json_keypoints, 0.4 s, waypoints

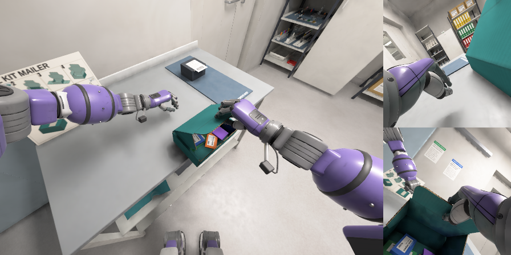R 416 -96 1026, 53 47 -70, 52 47 71, 0, tips 16 42 124, 25 54 125, 4 56 122, -13 55 122. L 585 83 889, 23 -42 -88, -58 66 -47, 3, tips 15 -38 124, 21 -56 125, 4 -56 125, -12 -57 121. Base. Head 0 54. Camera 126 0 1372, 58 0 -81, 0 -100 0
{"right": {"points": [352.5, -152.8, 1109.7, 411.2, -100.5, 1018.5, 421.7, -91.1, 1032.8], "thumb": [16.2, 42.0, 123.6], "index": [24.8, 53.9, 125.5], "middle": [3.9, 56.0, 122.5], "ring": [-12.8, 54.7, 121.7]}, "left": {"points": [557.4, 132.9, 994.7, 578.5, 90.4, 883.8, 592.2, 74.9, 894.8], "thumb": [15.1, -37.6, 124.2], "index": [21.0, -56.0, 125.4], "middle": [3.9, -55.9, 125.1], "ring": [-12.5, -56.6, 121.4]}, "base": [0.0, 0.0, 0.000], "head": [0.001, 0.951]}

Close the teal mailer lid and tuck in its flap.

{"right": {"points": [358.0, -146.5, 1102.0, 416.5, -94.1, 1010.7, 427.0, -84.8, 1025.0], "thumb": [18.4, 66.3, 111.4], "index": [19.9, 37.4, 118.2], "middle": [3.9, 54.8, 122.1], "ring": [-12.3, 49.8, 119.7]}, "left": {"points": [557.5, 133.1, 994.5, 578.6, 90.6, 883.6, 592.3, 75.1, 894.6], "thumb": [15.2, -37.3, 124.1], "middle": [3.9, -55.7, 125.7]}, "head": [0.003, 0.950]}
